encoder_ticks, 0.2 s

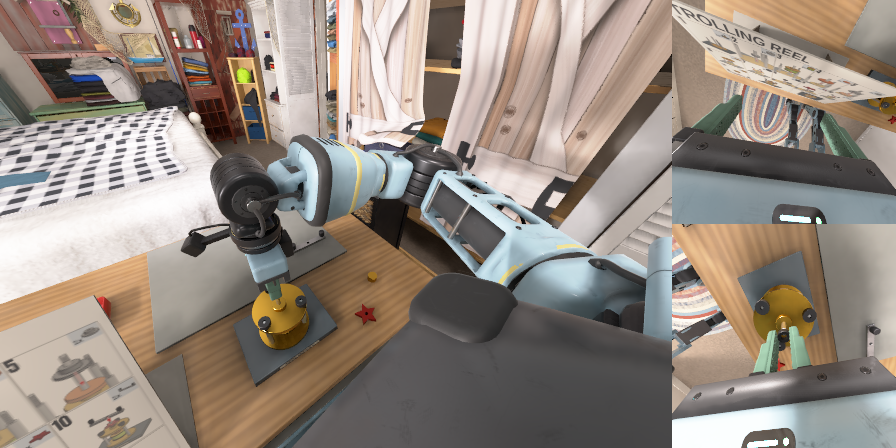R joints 114 36 -79 115 -88 99 1, 437 -134 154, 1 0 -100, 98 -22 1, 17. L joints 4 138 40 105 133 -86 40, 436 283 338, 0 0 -100, 0 -100 0, 110. Torso joints 407. Base. Head -42 39. Camera 177 -57 503, 58 -52 -63, -66 -75 0
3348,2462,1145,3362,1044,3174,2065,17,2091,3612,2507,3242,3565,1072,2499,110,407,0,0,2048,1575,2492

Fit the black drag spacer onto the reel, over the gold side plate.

3345,2465,1143,3363,1040,3171,2051,9,2091,3612,2507,3242,3565,1072,2499,110,407,0,0,2048,1574,2492
